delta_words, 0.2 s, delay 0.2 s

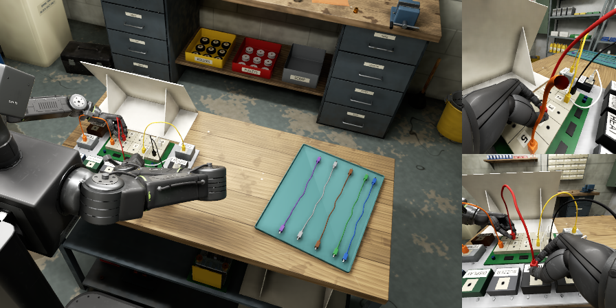R -319 1113 943, -53 74 41, 61 0 79, 1, tips 14 29 104, 13 48 105, 6 38 53, -8 36 47, -19 35 43. L -364 1137 1104, 45 74 -49, -74 0 -68, 1, tips 13 -30 105, 13 -50 105, 6 -38 53, -8 -36 47, -19 -35 43. Base. Camera 1214, 3 74 67, 100 -5 0

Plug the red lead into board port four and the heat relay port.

R left 2 down 11 close 1t501511496i502488496m500500500r500500500l500500500 L left 4 down 5 near 12 close 1t501487496i502512495m500500501r500500500l501500501 B500500500
